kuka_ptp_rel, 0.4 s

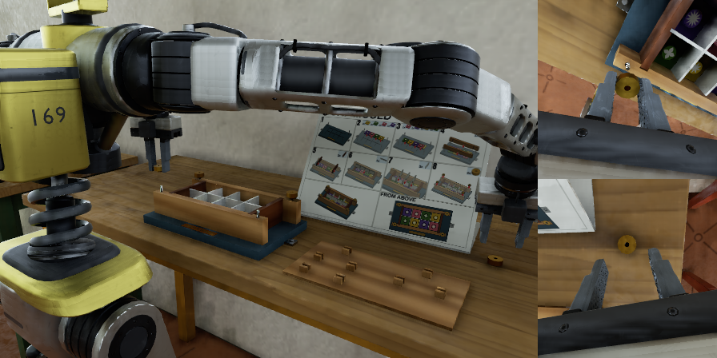R joints 87 72 -111 59 113 -51 -33, 490 -570 908, 34 7 -94, 22 -98 1, 48. L joints 98 47 -105 136 -92 80 -76, 292 145 980, 0 0 -100, 27 -96 0, 26. Torso joints 459. Base. Camera -335 -616 1233, 78 55 -29, 57 -82 0

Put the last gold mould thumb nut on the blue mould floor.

R: PTP_REL {A1 -2.37, A2 -1.96, A3 0.49, A4 -2.59, A5 1.83, A6 1.05, A7 -1.13}
L: PTP_REL {A1 -1.50, A2 -0.42, A3 -1.05, A4 -0.28, A5 -2.20, A6 -0.82, A7 0.44}
L: GRIP(15.9)
